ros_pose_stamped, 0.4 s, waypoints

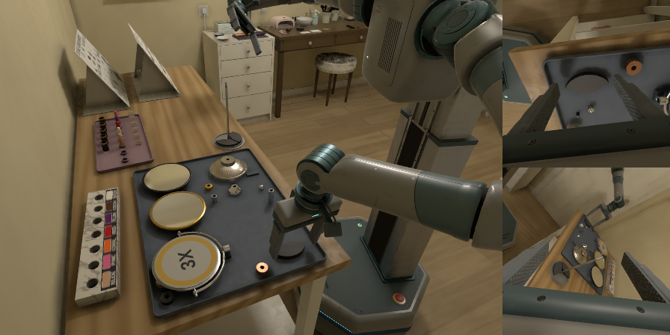R 454 -403 308, -10 94 -34, 61 32 72, 128. L 428 370 41, 7 -20 -98, 95 31 0, 95. Base. Camera 583 848 614, -9 -81 -58, -99 11 0
right_pose: {position: {x: 0.4543, y: -0.4033, z: 0.3078}, orientation: {x: -0.239, y: -0.781, z: -0.531, w: 0.225}}
right_gripper: {position: 0.1280}
left_pose: {position: {x: 0.4280, y: 0.3697, z: 0.0413}, orientation: {x: 0.584, y: 0.805, z: -0.062, w: 0.087}}
left_gripper: {position: 0.0953}
base: {forward: 0.0000, left: 0.0000, turn_left: 0.000}

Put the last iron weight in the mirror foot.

right_pose: {position: {x: 0.4544, y: -0.4035, z: 0.3078}, orientation: {x: -0.239, y: -0.781, z: -0.531, w: 0.225}}
left_pose: {position: {x: 0.4279, y: 0.3690, z: 0.0363}, orientation: {x: 0.586, y: 0.804, z: -0.061, w: 0.086}}
left_gripper: {position: 0.0939}
